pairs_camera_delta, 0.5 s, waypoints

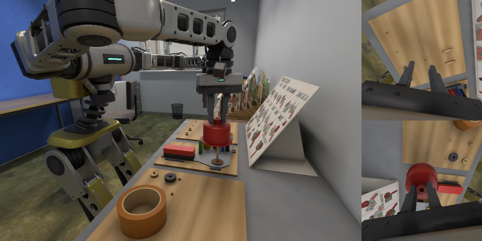R 100 -5 503, 2 95 30, -100 3 -4, 22. L 136 -70 894, 2 95 30, 64 22 -73, 33. Base. Camera 323, -2 -95 -30

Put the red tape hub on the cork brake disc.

R: position x=+17 y=-24 z=+54 rotation rx=+0.1 ry=+0.0 rz=-0.2 grip=-22 | L: position x=+0 y=+0 z=+0 rotation rx=+0.0 ry=+0.0 rz=+0.0 | base forward=+0 left=+0 turn_left=+0.0
